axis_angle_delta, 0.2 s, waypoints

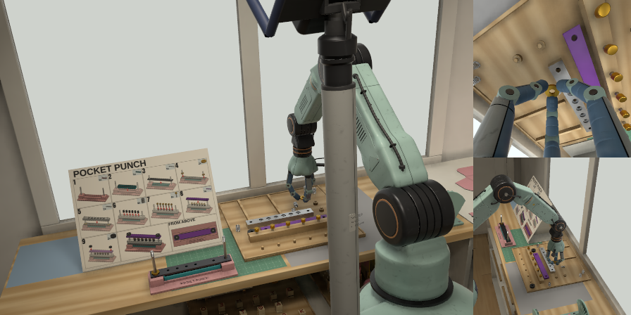R 539 -96 72, 0 0 -100, -34 94 0, 16, tips 0 -15 147, 14 8 146, -15 9 147. Base. Camera -601 646 787, 84 -38 -38, -44 -90 -7

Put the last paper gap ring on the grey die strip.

position: -1.8 4.9 1.1; rotation: 0.58 0.81 0.13 0.4; gripper: 0.1; thumb: 0.0 0.7 -0.3; index: -0.8 -0.4 -0.5; middle: 0.9 -0.6 -0.4
base: 0.0 0.0 0.0
